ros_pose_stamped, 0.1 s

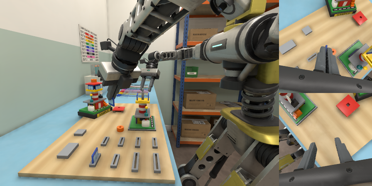R 379 -230 125, 23 44 -87, 88 -47 0, 42. L 478 112 167, 42 -44 -79, -72 -69 0, 3. Base. Camera 349 543 274, 8 -97 -22, -100 -8 0
right_pose: {position: {x: 0.3792, y: -0.2299, z: 0.1250}, orientation: {x: -0.827, y: -0.499, z: -0.220, w: 0.135}}
right_gripper: {position: 0.0425}
left_pose: {position: {x: 0.4783, y: 0.1122, z: 0.1674}, orientation: {x: 0.870, y: -0.374, z: 0.296, w: 0.126}}
left_gripper: {position: 0.0027}
base: {forward: 0.0000, left: 0.0000, turn_left: 0.000}

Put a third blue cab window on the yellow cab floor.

right_pose: {position: {x: 0.3791, y: -0.2299, z: 0.1247}, orientation: {x: -0.827, y: -0.499, z: -0.220, w: 0.135}}
left_pose: {position: {x: 0.4645, y: 0.0696, z: 0.1824}, orientation: {x: 0.903, y: -0.285, z: 0.308, w: 0.096}}
left_gripper: {position: 0.0000}
